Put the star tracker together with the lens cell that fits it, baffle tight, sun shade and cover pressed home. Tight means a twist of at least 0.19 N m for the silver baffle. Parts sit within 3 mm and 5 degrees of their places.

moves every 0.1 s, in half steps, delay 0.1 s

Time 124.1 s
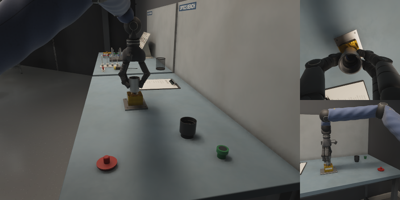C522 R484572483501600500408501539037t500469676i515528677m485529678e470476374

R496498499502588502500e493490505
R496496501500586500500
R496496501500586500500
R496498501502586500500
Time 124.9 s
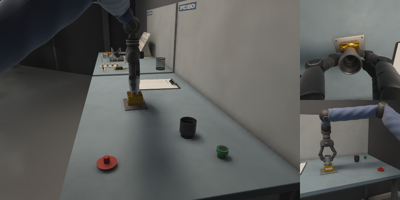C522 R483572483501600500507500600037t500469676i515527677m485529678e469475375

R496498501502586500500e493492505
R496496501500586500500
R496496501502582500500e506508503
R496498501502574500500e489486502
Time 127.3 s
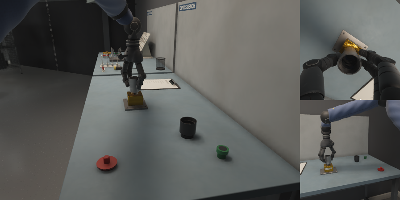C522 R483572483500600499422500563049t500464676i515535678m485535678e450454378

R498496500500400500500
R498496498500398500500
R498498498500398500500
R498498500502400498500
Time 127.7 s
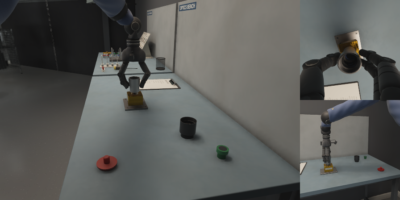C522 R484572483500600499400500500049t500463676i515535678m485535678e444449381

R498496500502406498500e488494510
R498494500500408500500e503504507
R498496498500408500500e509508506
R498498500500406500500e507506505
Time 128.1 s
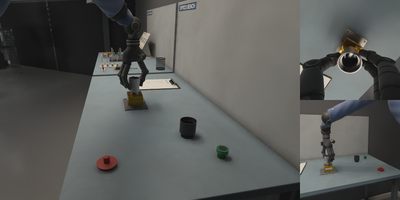C522 R484572484500600500426500433049t500463676i515535678m485535678e440446382

R496496499500404500500e505506505
R496496499500404498500e505506505
R496496497500404498500e506506503
R496496497500406500500e507506505
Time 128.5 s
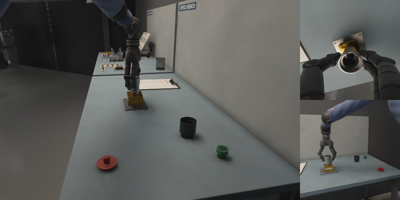C522 R483572484500600500490500400049t500463676i515535678m485535678e440446382

R496496497500406500500e507506505
R498498500500406500500e505506507
R498496500500406500500e505506507
R496496497500404500500e505506505
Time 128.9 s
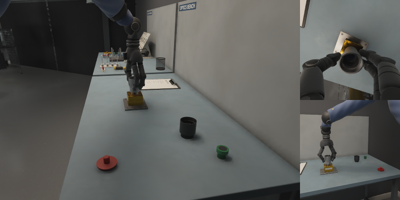C522 R483572484500600500566500425049t500463676i515535678m485535678e440446382

R496496497500406500500e508508503
R498496498500420498500e522518500
R498496498500436498500e536526494
R498498498500462500500e529522497
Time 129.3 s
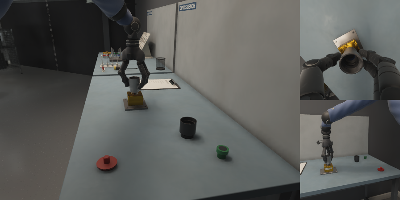C522 R483572484500600500596500472049t500463676i515535678m485535678e442447381

R498498498
hold
hold
hold
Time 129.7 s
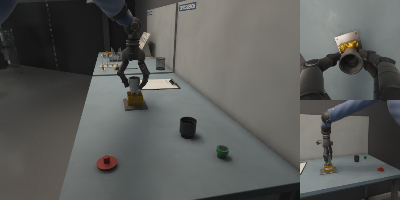C522 R483572484500600500599500483049t500463676i515535678m485535678e445449380

hold
R498496498
R498496498
R498496498
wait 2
R498496498500504500500t500504500i500495500m500495500e513514504
R498496498500508500500e522520502
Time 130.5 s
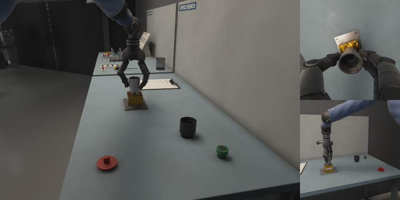C522 R483572483500600500598500482049t500463676i515535678m485535678e445449380

R498498500500510500500m500495500e518516501
R496498499500510500500t500499500i500496500m500495500e511510506
R496496499500512500500i500496500m500495500e509510506
R496496497500518500500t500502500i500499500m500498500
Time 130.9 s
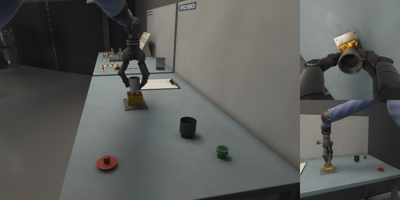C522 R484572483500600500597500475042t500465676i515530678m485530678e447451379

R496496497500534500500t500508499i500496499m500495498
R496496499500554500500t500513497i500492498m500491497
R496498499500574500500t500513497i500490497m500490497
R498496498500590500500t500513497i500488497m500488497
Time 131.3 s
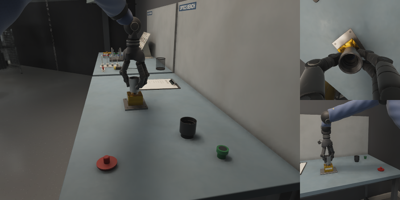C522 R483572483500600500583500445038t500468676i515529678m485528678e450454378

R498496498500598500500
R498496500500600500500t500513496e539538498
R496496499500600500500
R496496499500598500500
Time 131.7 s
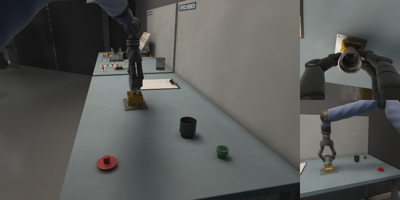C522 R484572483500600500524500403037t500468676i515528678m485528678e457460376

R496496497500598500500
R496496497500598500500
R498496498500598500500
R498496498500600500500
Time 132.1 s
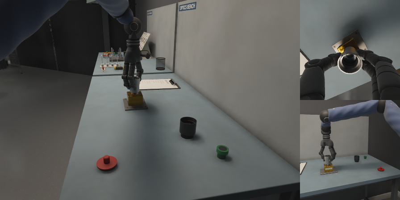C522 R484573483500600500451500413037t500468676i515528678m485527678e462466375

R496496497502600500500e526536500
R496496499502596500500
R498496498500594500500
R496496497500594500500
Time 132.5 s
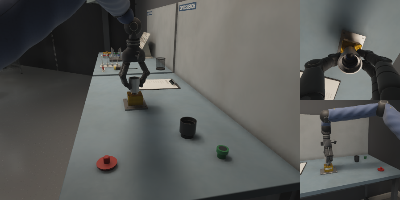C522 R484573484500600500405500469037t500468676i515527678m485527678e467472374

R496496497500596500500
R498496498500594500500i500491498m500491498
R496496497500588500500
R496496497500588500500
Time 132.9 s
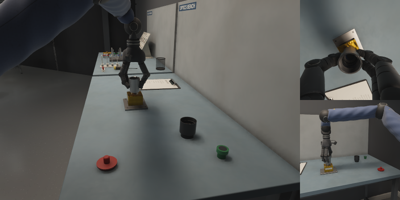C522 R484573484500600500408500540038t500468676i515527678m485527678e470476375

R496498497500586500500e497496504
R496496497500586500500e491488503
R496496497500586500500
R496496497500588500500
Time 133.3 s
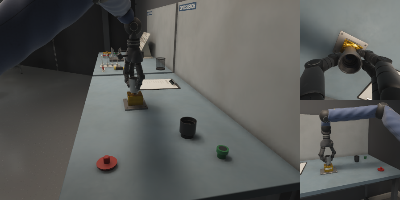C522 R484573483500600500453500588038t500468676i515528678m485527678e469475375

R496496497500586500500e497496504
R496498497500590500500
R494496499500594500500
R496496499500592500500e503506505
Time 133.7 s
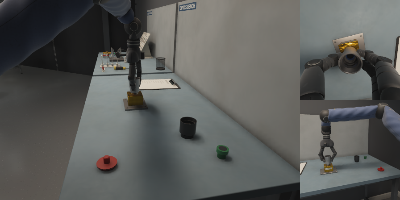C522 R484573483500600500519500598038t500468676i515528678m485528678e470476374

R496498499500588500500e491490507
R494496499500584500500e491490507
R496496499500574500500e485480508
R496496499500558500500e474468508
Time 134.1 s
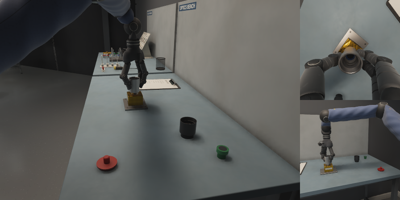C522 R484573483500600500575500566037t500468676i515528678m485528678e469475374

R496496499500532500500
Re495496505
hold
hold
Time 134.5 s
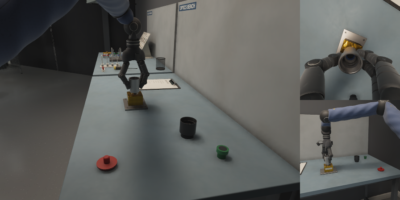C522 R484573483500600500587500549037t500468676i515528678m485528678e465470375

R498496500500496500500t500509498i500492498m500493498
R498496500500492500500t500503499i500498499m500498499
R498496500500488500500t500499500i500501500m500501500
R498496498500484500500t500498500i500502500m500502500
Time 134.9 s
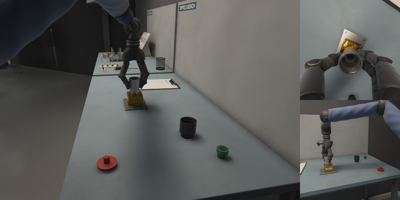C522 R484573483501600500586500552039t500467676i515529678m485528678e465469375

R498496498500466500500t500497500i500503500m500504500
R496498499500446500500t500496500i500504500m500504500
R496496499500426500500
R498496498500410500500t500499500i500504500m500504500
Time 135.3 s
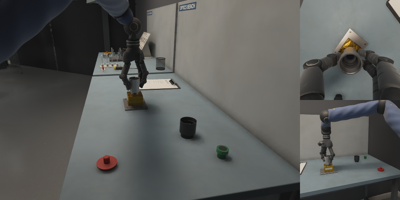C522 R483573483500600500565500576047t500464676i515532678m485532678e463468375

R498496500500404500500t500501500i500502500
R498496500500402500500
R496496499500400500500
R498496498500400498500e471470515
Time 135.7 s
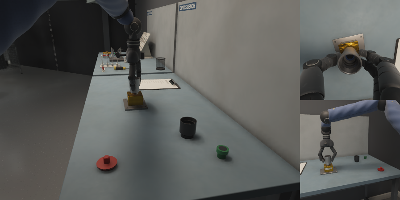C522 R484573483500600500497500600049t500464676i515535678m485535679e459462376

R498496498500400498500
R496496499500400500500
R498498500500400500500
R498496500500400500500
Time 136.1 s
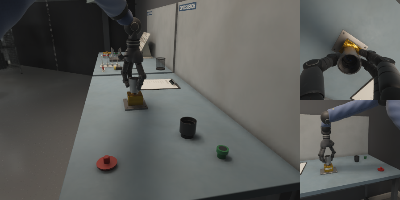C522 R483573484500600500428500569049t500464676i515535678m485536679e452455378

R496494497500398498500
R496496497500400498500
R496496497500402500500
R498496500500406500500e479488517
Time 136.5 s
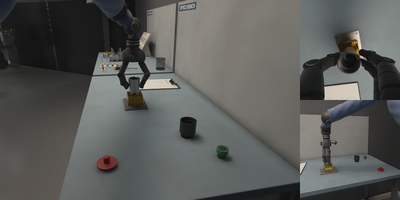C522 R483573483500600499400500499049t500464676i515535678m485536679e444449381

R498496500500408500500e495498507
R498496498500408500500e503504505
R498498498500410500500e506506503
R496498497500408500500e506506503
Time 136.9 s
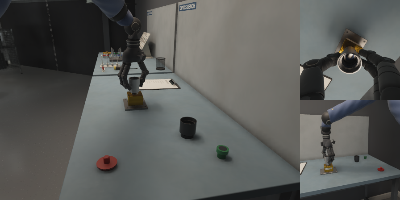C522 R484573483500600499425500434049t500464676i515535678m485536679e440446382

R496496497500408500500e506506503
R498496500500408500500e506504503
R498496500500410498500e505506505
R498496498500410498500e506506503
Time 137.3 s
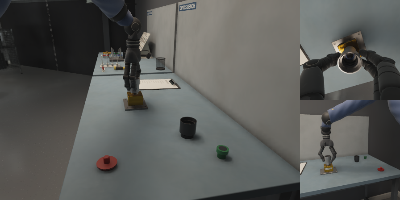C522 R483573483500600500485500401049t500464676i515535678m485536679e440446382

R496496497500410500500e506506503
R496496497500408500500e505504505
R496496497500408500500e505506505
R498496498500408500500e507506505
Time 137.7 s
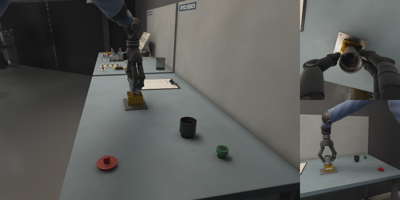C522 R483573483500600500552500415049t500464676i515535678m485536679e440446382

R498498498500408500500e507506507
R498496498500414500500e512510504
R498496498500426500500e527522496
R498496498500446500500e536528494
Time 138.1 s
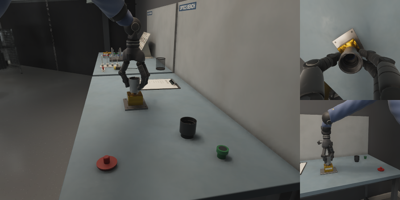C522 R483573483500600500596500471049t500464676i515535678m485536679e442448381

R498498500500472500500
hold
hold
hold
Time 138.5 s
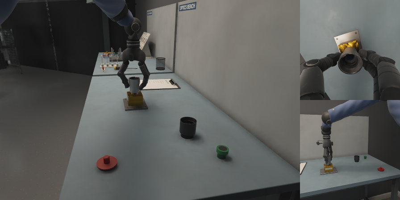C522 R483573483500600500599500484049t500464676i515535678m485536679e444449380

R496496497
Rt500502500i500497499m500497499
R498496498500504500500t500505500i500494499m500494499e516514503
R498496500500508500500i500495500e522520500
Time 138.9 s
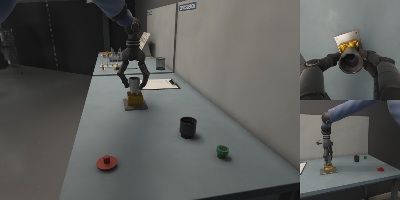C522 R483573483500600500599500483047t500465676i515534678m485534678e444449380

R498498498500510500500t500505500i500496500m500495500e518516503
R498496498500510500500t500499500i500501500m500496500e512512504
R496496499500512498500t500499500i500502500m500496500e509510506
R496496499500516498500t500504499i500497500m500498500
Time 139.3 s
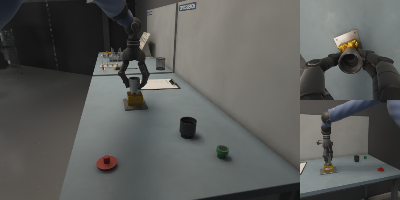C522 R483573483500600500597500476041t500467677i515531678m485529678e447452379

R496496497500532500500t500510497i500492498m500494498
R498498498500550500500t500515496i500488497m500490497
R498496500500570500500t500513496i500490497
R498496498500588500500
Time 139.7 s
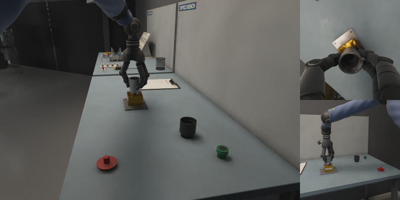C522 R483573483500600500581500441039t500469676i515530678m485529678e451455378

R498496498500598500500t500514496m500490497
R498496498500600500500i500490498e539538496
R498496498500600500500
R498496498500598500500
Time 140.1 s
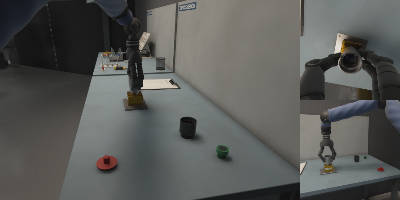C522 R483573484500600500528500404038t500468676i515529678m485528677e456460376

R498496498500598500500
R496496497500598500500
R498496498500600500500
R498496498500600500500
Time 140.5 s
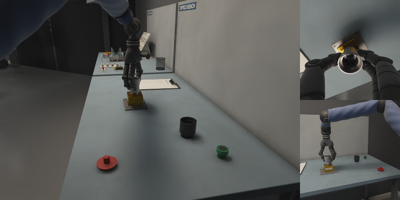C522 R484573484500600500454500411038t500468676i515529678m485528677e462466375

R497496495500598500500
R497496495500598500500e526534500
R497496495500596500500
R497496495500594500500
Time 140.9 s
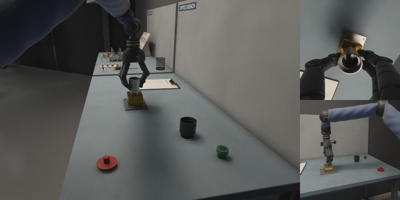C522 R484573484500600500406500466038t500468676i515529678m485528677e467471375

R496496497500594500500
R496496497502594500500
R494496497502590500500
R495496495500588500500e505510505
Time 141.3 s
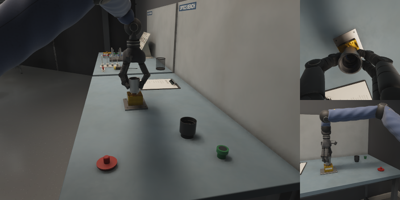C522 R484573483500600500407500537038t500468676i515529678m485528677e470476374

R494496497500586502500e497498508
R494496497500586500500e493492505
R494496497500588500500
R494496497500586500500
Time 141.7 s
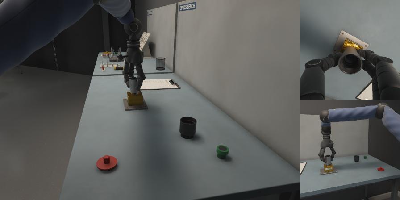C522 R484573483501600500450501586038t500468676i515529678m485528677e470476374

R494496497502586500500e499500504
R494496499502588500500e495492503
R494496499500592500500
R496496499500594500500
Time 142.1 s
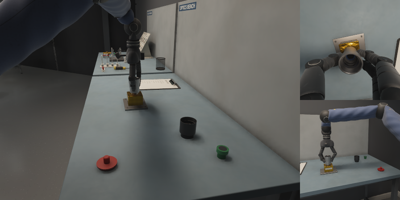C522 R484573483500600500524500597038t500469676i515529678m485529678e470476374

R496496499502590500500e499502504
R496496499502586500500e493492503
R496496499500576500500e485480508
R496496499500562500500e472464510
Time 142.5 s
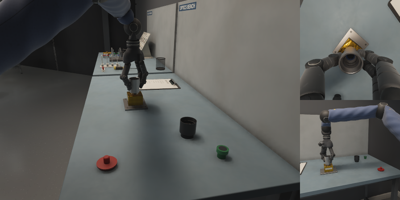C522 R484573483500600500578500563038t500469676i515529678m485529677e468474375

R496496499500538500500e479474507
hold
hold
R498496500500496500500t500511497i500492497m500492498
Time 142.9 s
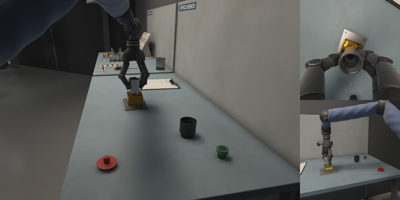C522 R483573483500600500587500549038t500469676i515530678m485529678e465470375

R498496500500492500500t500504499i500497499m500497499
R496496497500488500500t500499500i500501500m500501500
R496496497500484500500t500498500i500502500m500502500
R498496498500468500500t500497500i500503500m500503500
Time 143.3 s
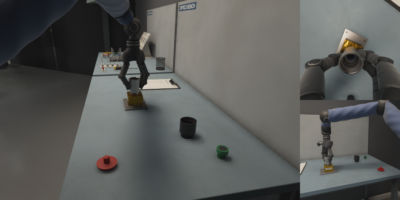C522 R483573483500600499584500555041t500468676i515531678m485530678e465469375

R498496498500446498500t500497500i500503500m500503500
R498496500500426498500
R498496498500412500500i500502500m500502500
R498496500500404500500t500499500
